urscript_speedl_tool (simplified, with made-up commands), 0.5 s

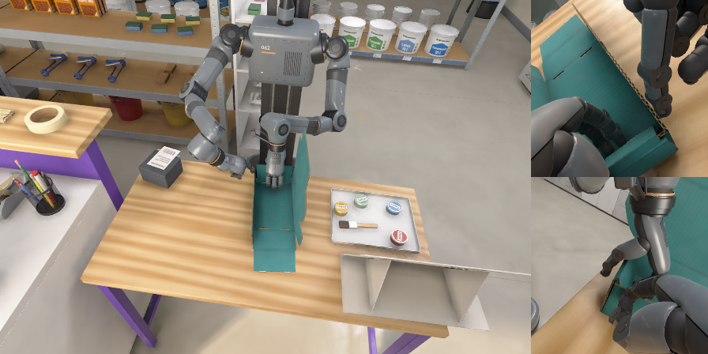R -82 888 840, 0 97 25, 100 1 -3, 0, tips 35 77 95, 29 109 121, 6 40 65, -13 38 59. L 52 923 863, -1 95 32, -2 -32 95, 52, tips 17 -12 124, 27 -81 124, 6 -81 124, -16 -81 121. Base. Camera 1752, 3 73 68, 100 -3 0

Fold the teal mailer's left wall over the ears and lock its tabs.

right: speedl(in_tool([-0.001, 0.011, 0.001, 0.00, 0.00, 0.00]), a=5)
right: rq_move(255)
right: set_thumb([0.000, 0.000, 0.000])
right: set_index([0.000, 0.003, -0.002])
right: set_middle([0.000, 0.000, 0.000])
right: set_ring([0.000, 0.000, 0.000])
left: speedl(in_tool([0.000, 0.000, 0.000, 0.00, 0.00, 0.00]), a=5)
left: rq_move(111)
left: set_thumb([0.000, -0.003, 0.000])
left: set_index([0.001, 0.001, 0.001])
left: set_middle([0.000, 0.004, -0.001])
left: set_ring([0.000, 0.004, 0.001])
set_base([0.000, 0.000, 0.000])
